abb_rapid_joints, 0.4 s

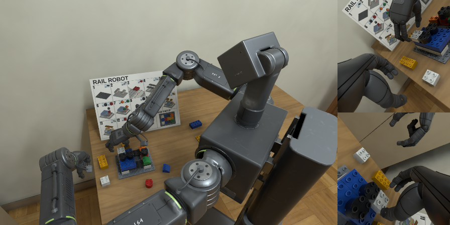R joints 105 0 -115 99 56 -51 58, 477 140 92, 25 -17 -95, 57 82 1, 42, tips 12 12 104, 20 66 105, 5 67 105, -8 33 53, -18 32 48. L joints 82 78 -86 108 103 -53 -26, 483 303 113, 0 0 -100, -64 77 0, 41, tips 13 -13 104, 20 -66 105, 6 -67 106, -9 -34 55, -18 -32 50. Torso joints 640. Base. Camera -18 502 789, 43 -63 -64, -80 -59 4
T_ROB_R: MoveAbsJ [105.0,0.1,-114.8,99.1,55.8,-50.8,58.3], vmax, fine, tool0;
T_ROB_R: g_MoveTo 42.0;
T_ROB_R: Set_thumb [12.4,11.9,104.4];
T_ROB_R: Set_index [20.0,66.4,105.5];
T_ROB_R: Set_middle [5.1,66.6,104.8];
T_ROB_R: Set_ring [-8.0,33.4,53.1];
T_ROB_R: Set_little [-17.7,32.2,47.7];
T_ROB_L: MoveAbsJ [82.0,77.8,-86.0,107.6,102.7,-52.7,-26.0], vmax, fine, tool0;
T_ROB_L: g_MoveTo 41.1;
T_ROB_L: Set_thumb [12.5,-12.7,104.5];
T_ROB_L: Set_index [19.9,-66.3,105.2];
T_ROB_L: Set_middle [5.7,-66.5,105.5];
T_ROB_L: Set_ring [-8.6,-34.0,55.4];
T_ROB_L: Set_little [-17.6,-32.4,50.2];
Set_torso [639.7];
Set_base [0.0,0.0,0.0];

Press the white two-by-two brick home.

T_ROB_R: MoveAbsJ [102.7,-0.5,-113.7,92.9,61.9,-46.2,52.8], vmax, fine, tool0;
T_ROB_R: Set_thumb [12.6,11.9,104.4];
T_ROB_R: Set_index [19.3,66.1,105.4];
T_ROB_R: Set_middle [5.1,66.5,104.7];
T_ROB_R: Set_ring [-8.1,33.8,54.8];
T_ROB_R: Set_little [-17.4,32.1,48.3];
T_ROB_L: MoveAbsJ [82.0,77.8,-86.0,107.7,102.7,-52.7,-26.0], vmax, fine, tool0;
T_ROB_L: g_MoveTo 40.8;
T_ROB_L: Set_thumb [12.4,-12.7,104.4];
T_ROB_L: Set_index [20.1,-66.8,105.2];
T_ROB_L: Set_middle [5.7,-66.7,105.6];
T_ROB_L: Set_ring [-8.7,-34.0,54.6];
T_ROB_L: Set_little [-17.2,-32.5,50.3];
Set_base [0.1,0.0,0.0];
